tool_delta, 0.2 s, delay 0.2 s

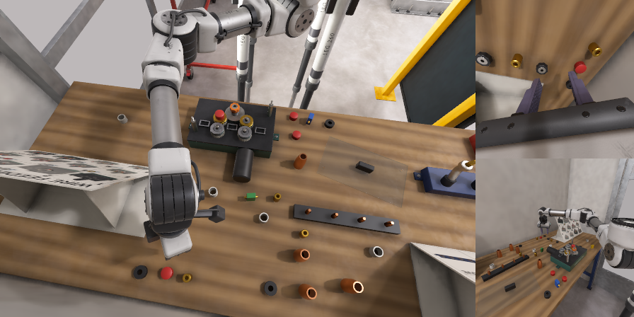R -151 525 64, -26 96 -12, 39 -1 -92, 47. Base. Camera 609, 0 90 44, 100 0 0

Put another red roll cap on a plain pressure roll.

R467547515484495453500 B500500500
